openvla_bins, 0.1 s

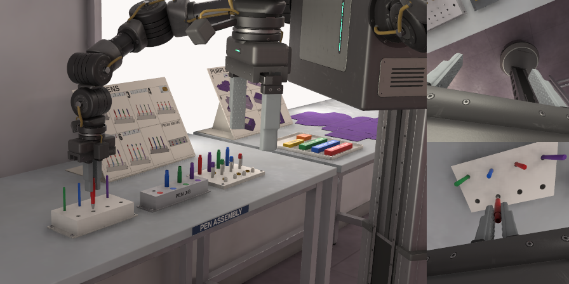R -295 106 1561, -3 97 24, 64 -17 75, 12. L 52 -16 858, -3 97 25, -29 -24 93, 110. Base. Camera 1465, 3 -97 -25

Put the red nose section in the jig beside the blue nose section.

138 123 139 128 128 128 1 128 128 128 128 128 128 255 128 128 128
